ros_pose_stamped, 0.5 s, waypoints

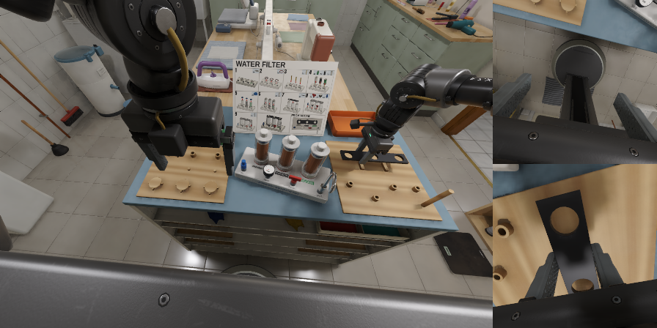R 584 -391 946, 0 0 -100, 100 0 0, 43. L 297 109 1220, 0 0 -100, 0 -100 0, 110. Camera 124 6 1467, 59 5 -80, 9 -100 0
right_pose: {position: {x: 0.5842, y: -0.3914, z: 0.9463}, orientation: {x: -0.708, y: -0.706, z: 0.001, w: 0.001}}
right_gripper: {position: 0.0432}
left_pose: {position: {x: 0.2970, y: 0.1094, z: 1.2198}, orientation: {x: -1.000, y: 0.000, z: 0.001, w: 0.000}}
left_gripper: {position: 0.1100}

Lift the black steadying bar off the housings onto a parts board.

right_pose: {position: {x: 0.5832, y: -0.3903, z: 0.9260}, orientation: {x: -0.705, y: -0.709, z: 0.001, w: 0.001}}
right_gripper: {position: 0.0334}
left_pose: {position: {x: 0.2968, y: 0.1096, z: 1.2199}, orientation: {x: -1.000, y: 0.000, z: 0.001, w: 0.000}}
